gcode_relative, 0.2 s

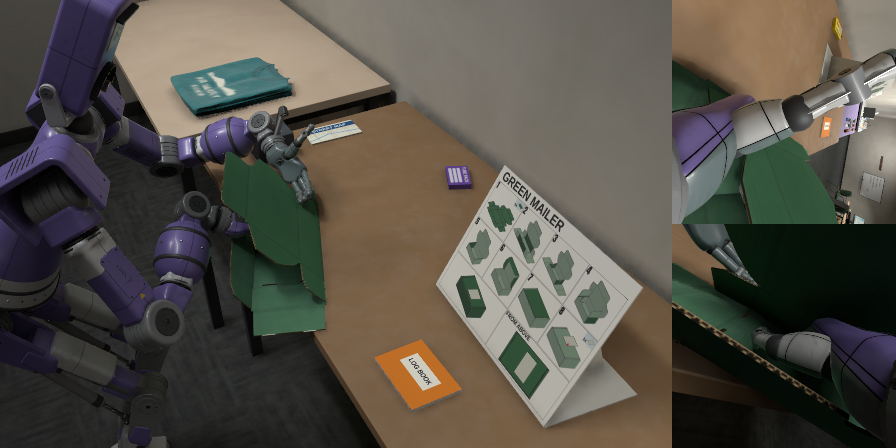R 472 -17 777, 32 4 -95, 95 -4 32, 23, tips 70 71 91, 21 107 124, 4 110 124, -13 107 122. L 540 82 902, -20 -97 15, -66 24 71, 80, tips 123 -11 37, 22 -106 124, 4 -106 125, -9 -106 122. Base. Camera 475 -1444 1818, 9 82 -57, 99 -15 -7

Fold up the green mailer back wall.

T1 G91 G1 X0.0 Y0.0 Z0.0 A0.0 B0.0 C0.0 S20.2
T1 M100 (thumb) -0.5 1.3 -1.4
T1 M100 (index) 0.1 -1.3 0.1
T1 M100 (middle) -0.6 1.3 -0.3
T2 G91 G1 X-3.3 Y0.5 Z-2.9 A-0.5 B-0.3 C-0.1 S79.7
